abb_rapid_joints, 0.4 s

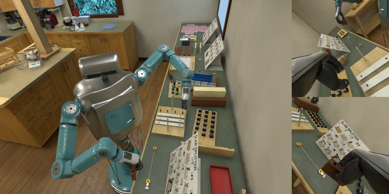R joints 54 36 -40 118 62 -87 10, 450 -115 1073, 0 0 -100, 64 77 0, 15, tips 15 32 125, 20 61 126, 4 62 125. L joints 62 115 -70 125 125 -47 -50, 298 414 1070, 0 0 -100, -69 73 -1, 33, tips 15 -23 124, 21 -71 125, 4 -70 125. Torso joints 372. Base. Camera 884 -272 1893, -65 42 -63, 60 79 -9
T_ROB_R: MoveAbsJ [54.4,35.7,-40.0,118.3,61.6,-87.1,9.7], vmax, fine, tool0;
T_ROB_R: g_MoveTo 14.8;
T_ROB_R: Set_thumb [14.7,31.7,124.6];
T_ROB_R: Set_index [20.4,61.0,126.0];
T_ROB_R: Set_middle [4.1,62.1,125.2];
T_ROB_L: MoveAbsJ [62.2,115.1,-70.0,124.5,124.6,-46.7,-50.4], vmax, fine, tool0;
T_ROB_L: g_MoveTo 32.8;
T_ROB_L: Set_thumb [14.8,-22.7,124.0];
T_ROB_L: Set_index [20.8,-70.6,125.2];
T_ROB_L: Set_middle [3.7,-70.4,125.2];
Set_torso [372.3];
Set_base [0.0,0.0,0.0];

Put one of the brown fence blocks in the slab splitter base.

T_ROB_R: MoveAbsJ [58.8,33.9,-39.3,116.8,66.1,-90.3,8.7], vmax, fine, tool0;
T_ROB_R: g_MoveTo 0.1;
T_ROB_R: Set_thumb [17.0,49.7,118.9];
T_ROB_R: Set_index [20.1,48.5,121.7];
T_ROB_R: Set_middle [4.3,57.5,123.4];
T_ROB_L: MoveAbsJ [62.2,115.1,-70.0,124.5,124.7,-46.7,-50.5], vmax, fine, tool0;
T_ROB_L: g_MoveTo 33.1;
T_ROB_L: Set_thumb [14.7,-22.6,124.0];
T_ROB_L: Set_index [20.7,-70.5,125.2];
T_ROB_L: Set_middle [3.8,-70.9,124.9];
